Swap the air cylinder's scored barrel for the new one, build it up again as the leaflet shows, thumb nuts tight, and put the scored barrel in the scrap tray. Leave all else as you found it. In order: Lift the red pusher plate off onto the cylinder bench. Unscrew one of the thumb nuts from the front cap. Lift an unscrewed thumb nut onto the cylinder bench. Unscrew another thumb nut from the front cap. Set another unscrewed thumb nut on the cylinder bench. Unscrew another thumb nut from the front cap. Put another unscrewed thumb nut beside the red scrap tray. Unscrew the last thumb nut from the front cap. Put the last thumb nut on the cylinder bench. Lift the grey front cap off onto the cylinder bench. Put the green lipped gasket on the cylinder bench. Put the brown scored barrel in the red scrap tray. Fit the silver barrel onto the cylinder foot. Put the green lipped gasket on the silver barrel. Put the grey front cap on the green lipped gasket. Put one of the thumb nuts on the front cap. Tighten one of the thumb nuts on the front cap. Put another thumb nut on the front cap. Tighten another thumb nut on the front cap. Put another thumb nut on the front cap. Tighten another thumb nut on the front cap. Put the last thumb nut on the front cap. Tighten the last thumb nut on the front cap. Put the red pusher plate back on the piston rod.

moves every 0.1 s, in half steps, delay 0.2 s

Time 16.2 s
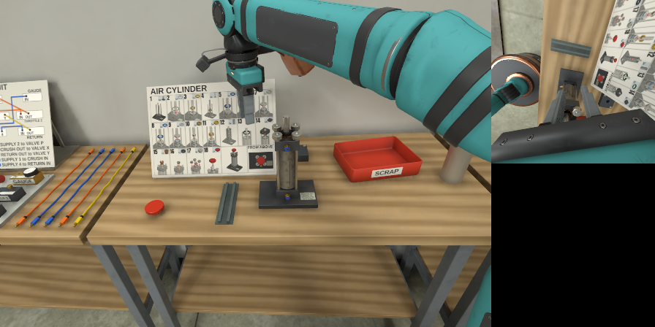C534 R500572406499600501472499596031

R613490514501538498500
R587494510501528498500
R554496507501518498500
hold
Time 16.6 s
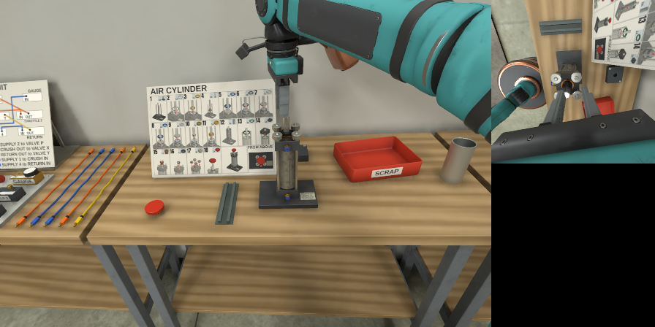C534 R520570408500600500495500600031

hold
hold
hold
hold
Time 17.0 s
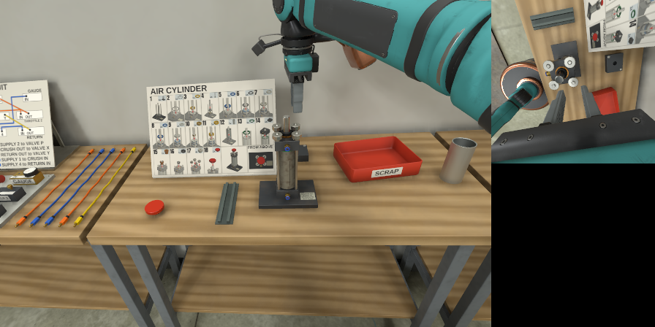C534 R525570409500600501501499600031

hold
R501516498
R503534499499500502500
R503550499
R503556499
R501552498
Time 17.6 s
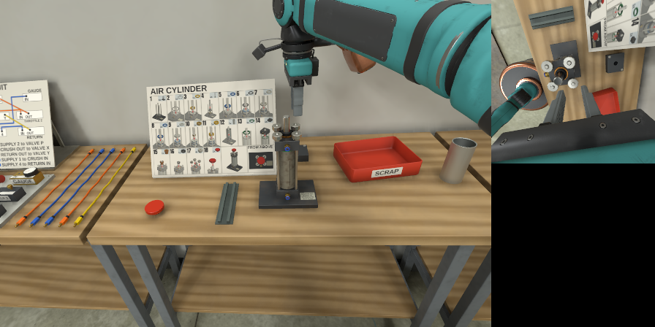C534 R525574409500600500501500600031

R501542498
R501524498
hold
hold
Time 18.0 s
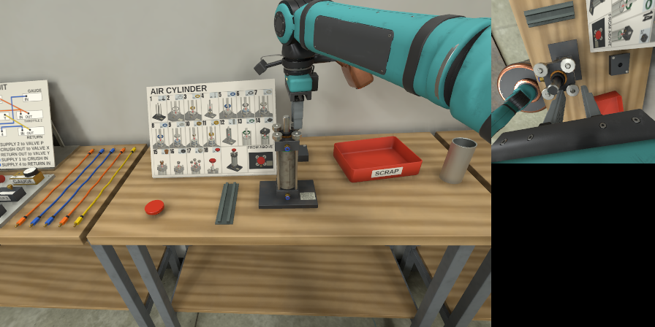C534 R525582409500600500501500600031

R499498497500500500469
hold
hold
hold
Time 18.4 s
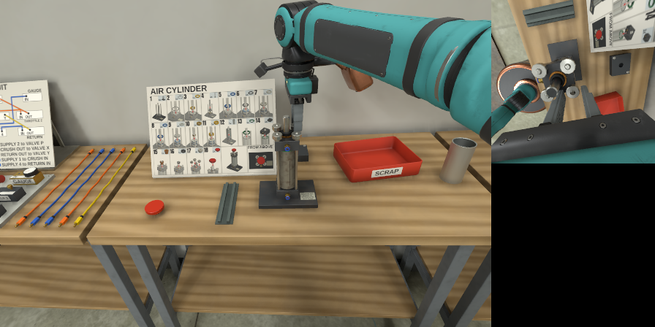C534 R525583409500600500501500600024

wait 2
R501498498500460500500
R501498498500420500500
R500498500500386500500
R500498500500376500500
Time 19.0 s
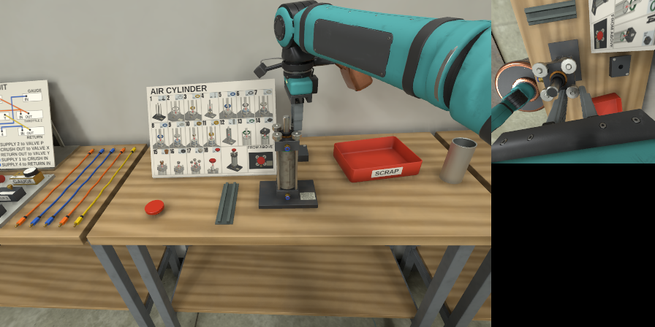C534 R525583409500600500485500599023

R500498500502372501500
R498498499502370501500
R498498499502372501500
R499498497502378501500
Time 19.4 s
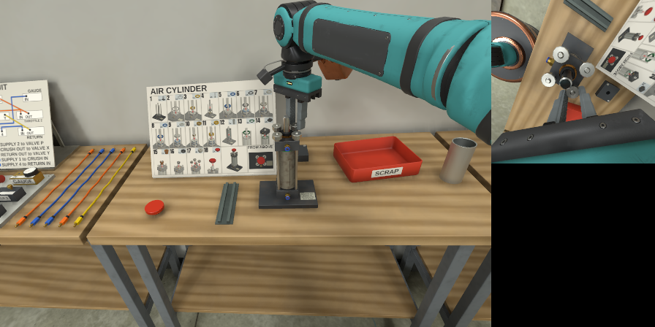C534 R525583410500600500425500566022

R499498497502412501500
R499498497502450501500
hold
R502498497
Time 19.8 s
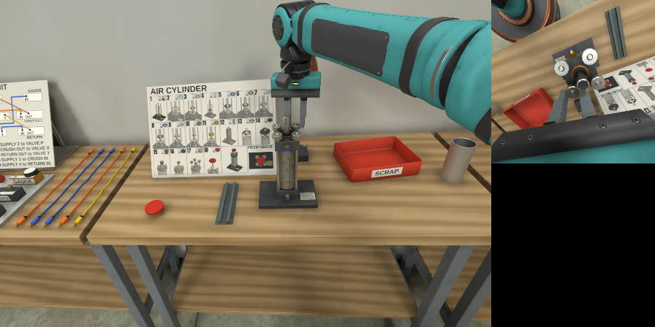C534 R524582410500600500401500517022

hold
hold
R502498497500500500510
R502498497500500500506
hold
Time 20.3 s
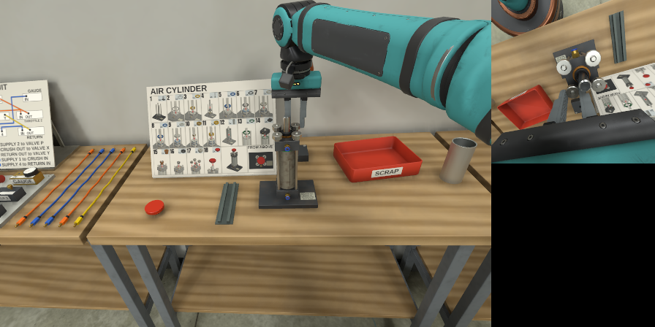C534 R524582410500600500401500514022

hold
R501498498500516500500
R500498496500542500500
R500498496500568500500
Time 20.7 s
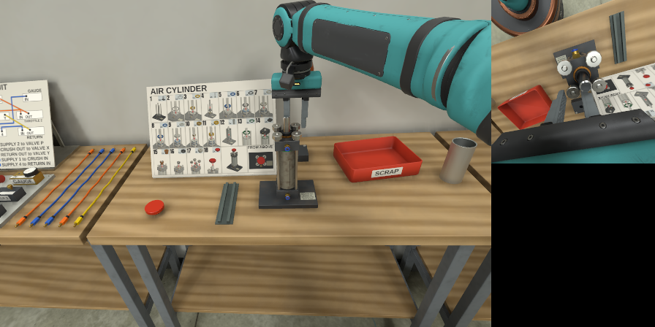C534 R525583409500600500401500514028

R501498494500582500500
R500498496500592500500
R500498496500604500500
R499498497500612500500
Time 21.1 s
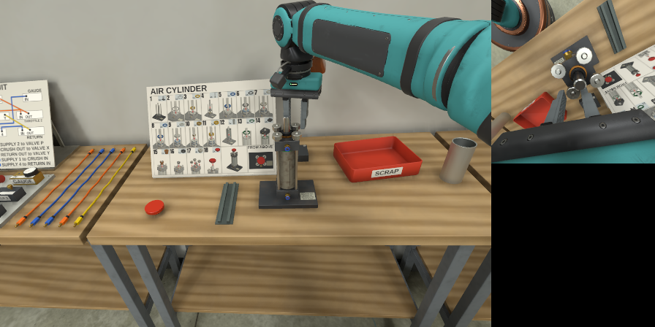C534 R524583409500600500412500548028

R501498498500614500500
R501498498500594500500
R501498498500560500500
hold
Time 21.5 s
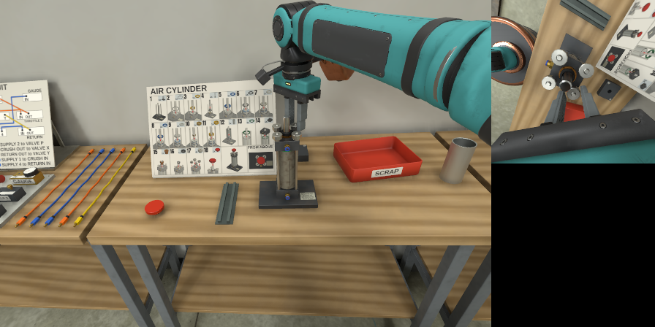C534 R524583409500600500456500590028

hold
R501498498500502500472
hold
hold
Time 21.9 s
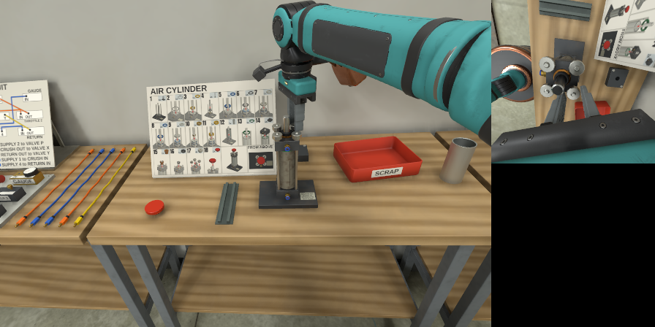C534 R524583409500600500473500596026

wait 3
R502498497500476500500
R502498497500450500500
R502498497500430500500
R502498497500424500500
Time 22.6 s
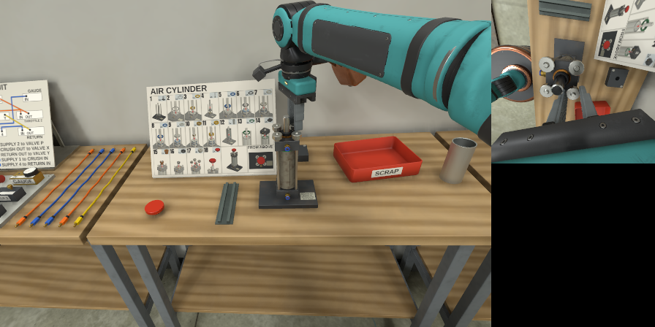C534 R524583409500600500468500595024

R502498497500422500500
R502498497500422500500
R502498497500422500500
R502498497500426500500
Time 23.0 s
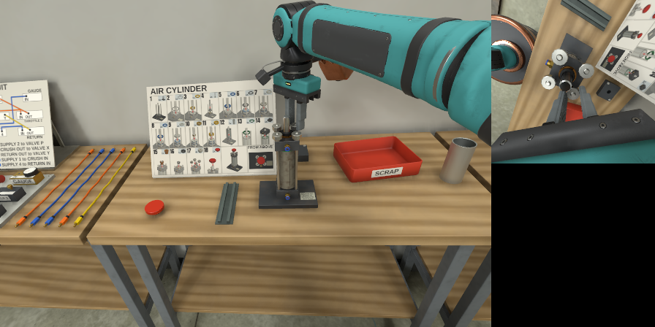C534 R524583409500600500432500574024

R502498497500446500500
R502498497500468500500
hold
hold
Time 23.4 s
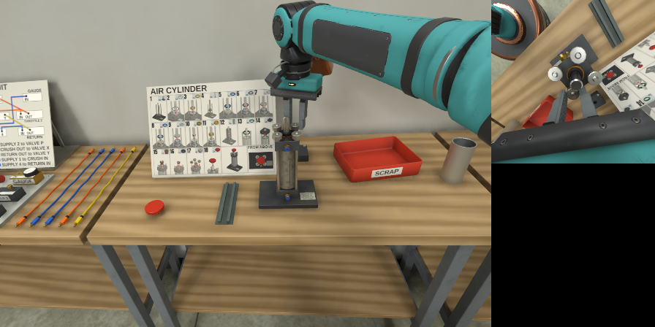C534 R524583409500600500410500544024

hold
hold
R503496499500500500510
R503494502500506500505
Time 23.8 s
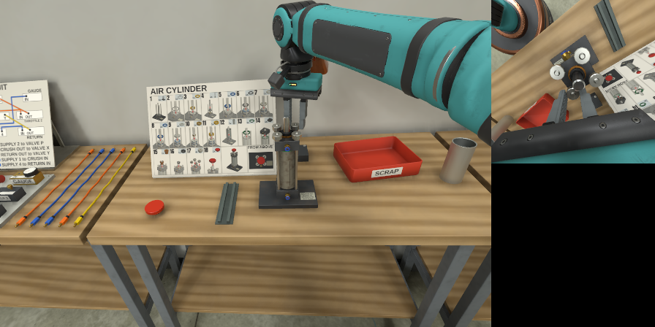C534 R524583409500600500409500541024

R505494503500534500500
R505494503500564500500
R505496499500590500500
R504496498500600500500
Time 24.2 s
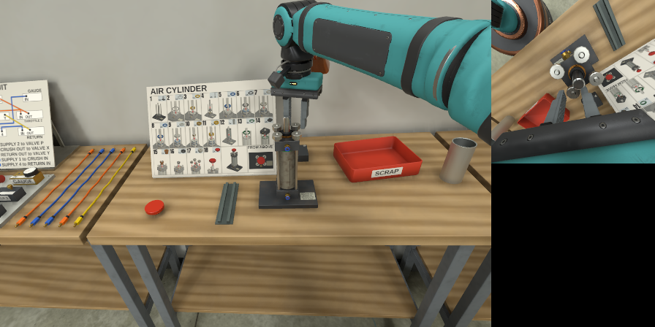C534 R525582409500600500413500549029

R503496495500604500500
R503496495500606500500
R503496495500606500500
R501498494500606500500
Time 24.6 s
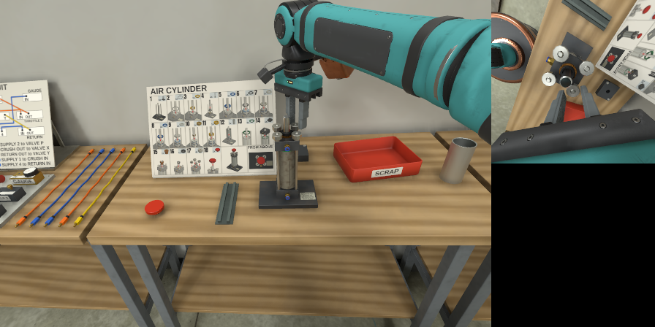C534 R525582409500600501451499587029

R500498496500604500500
R500498496498592499496
R501498498498526499500
R502498501500450500491
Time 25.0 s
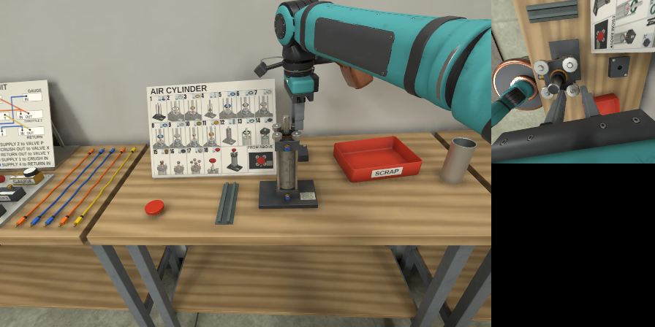C534 R525582409500600501508499600029

R502498501500388500500
R501498503500360500500
R499498502500352500500
R499498502500350500494
